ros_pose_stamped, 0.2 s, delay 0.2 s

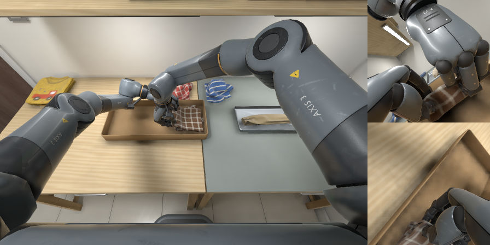R 534 50 61, 13 -56 -82, 5 83 -56, 2, tips 15 39 123, 25 59 125, 6 57 125, -14 43 56. L 619 52 60, -7 -56 -83, 4 83 -56, 2, tips 19 -43 122, 25 -61 125, 6 -61 126, -14 -43 57. Base. Head 0 54. Camera 123 0 633, 58 0 -81, 0 -100 0
right_pose: {position: {x: 0.5339, y: 0.0504, z: 0.0606}, orientation: {x: 0.004, y: 0.954, z: -0.293, w: 0.068}}
right_gripper: {position: 0.0020}
right_thumb: {thumb_x: 0.0152, thumb_y: 0.0392, thumb_z: 0.1225}
right_index: {index_x: 0.0245, index_y: 0.0587, index_z: 0.1247}
right_middle: {middle_x: 0.0056, middle_y: 0.0568, middle_z: 0.1245}
right_ring: {ring_x: -0.0136, ring_y: 0.0427, ring_z: 0.0563}
left_pose: {position: {x: 0.6189, y: 0.0519, z: 0.0595}, orientation: {x: -0.032, y: -0.955, z: 0.293, w: 0.029}}
left_gripper: {position: 0.0016}
left_thumb: {thumb_x: 0.0188, thumb_y: -0.0426, thumb_z: 0.1216}
left_index: {index_x: 0.0247, index_y: -0.0607, index_z: 0.1249}
left_middle: {middle_x: 0.0056, middle_y: -0.0608, middle_z: 0.1258}
left_ring: {ring_x: -0.0135, ring_y: -0.0427, ring_z: 0.0566}
base: {forward: 0.0000, left: 0.0000, turn_left: 0.000}
head: {pan: -0.001, tilt: 0.949}

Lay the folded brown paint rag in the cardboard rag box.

right_pose: {position: {x: 0.5345, y: 0.0610, z: 0.0430}, orientation: {x: 0.001, y: 0.952, z: -0.299, w: 0.073}}
right_gripper: {position: 0.0000}
right_thumb: {thumb_x: 0.0221, thumb_y: 0.0725, thumb_z: 0.1052}
right_index: {index_x: 0.0226, index_y: 0.0390, index_z: 0.1159}
right_middle: {middle_x: 0.0056, middle_y: 0.0399, middle_z: 0.1154}
right_ring: {ring_x: -0.0134, ring_y: 0.0428, ring_z: 0.0562}
left_pose: {position: {x: 0.6176, y: 0.0629, z: 0.0417}, orientation: {x: -0.032, y: -0.954, z: 0.297, w: 0.029}}
left_gripper: {position: 0.0000}
left_thumb: {thumb_x: 0.0218, thumb_y: -0.0724, thumb_z: 0.1051}
left_index: {index_x: 0.0227, index_y: -0.0412, index_z: 0.1167}
left_middle: {middle_x: 0.0056, middle_y: -0.0408, middle_z: 0.1148}
